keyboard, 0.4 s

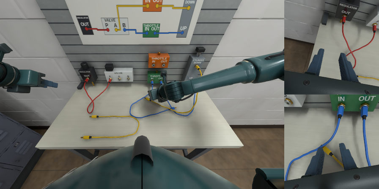R 66 380 392, -24 71 67, 94 0 34, 34. L -395 254 314, -2 78 63, 100 1 1, 34. Base. Head 0 45. Camera 455, 0 70 71, 100 0 0

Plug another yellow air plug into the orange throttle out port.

R> a5 f6 s4 q11
